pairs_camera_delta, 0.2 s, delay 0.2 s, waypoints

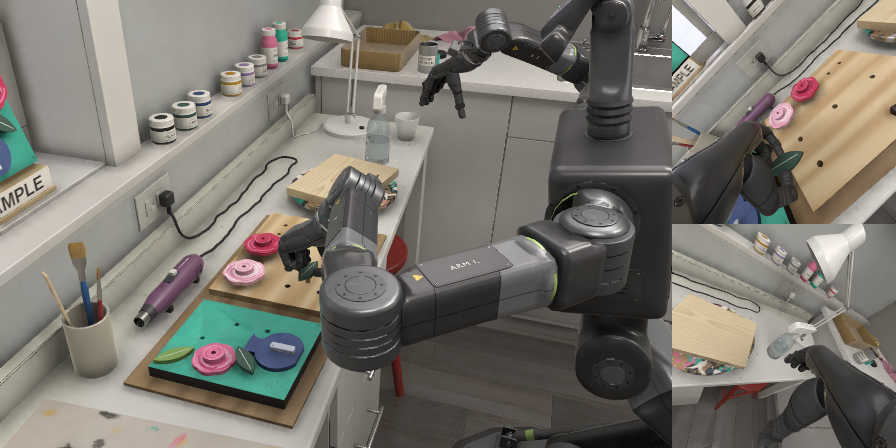R 253 -278 1516, -1 87 49, -66 -38 65, 96, tips 15 -12 123, 21 106 124, 4 106 125, -13 107 122, -28 104 102. L -52 94 1153, 1 87 49, 89 22 -41, 11, tips 17 -29 106, 18 -64 108, 6 -44 63, -10 -42 56, -21 -41 51. Base. Camera 1500, 1 -87 -50

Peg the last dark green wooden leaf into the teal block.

R: position x=+0 y=+0 z=+0 rotation rx=+0.2 ry=-0.1 rz=-0.1 | L: position x=-30 y=+20 z=-35 rotation rx=-0.3 ry=+14.5 rz=+8.4 grip=-11 thumb thumb_x=+0 thumb_y=-7 thumb_z=-4 index index_x=+2 index_y=+9 index_z=-4 middle middle_x=+0 middle_y=+1 middle_z=+0 ring ring_x=+0 ring_y=+0 ring_z=+0 little little_x=+0 little_y=-1 little_z=+0 | base forward=+0 left=+0 turn_left=+0.0
